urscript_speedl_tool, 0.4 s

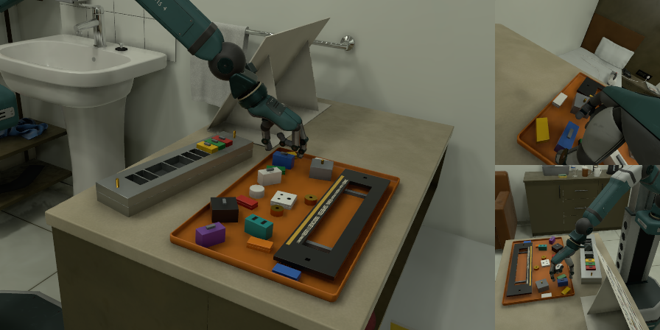R 109 430 1002, 13 95 28, 90 0 -43, 39, tips 15 10 124, 15 84 125, 6 44 74. Base. Camera 475, 3 43 90, 100 -6 0

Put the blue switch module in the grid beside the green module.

speedl(in_tool([-0.008, 0.001, 0.029, 0.00, 0.00, 0.00]), a=5)
rq_move(152)
set_thumb([0.000, 0.000, 0.000])
set_index([0.000, 0.000, 0.000])
set_middle([0.000, 0.000, 0.000])
set_base([0.000, 0.000, 0.000])
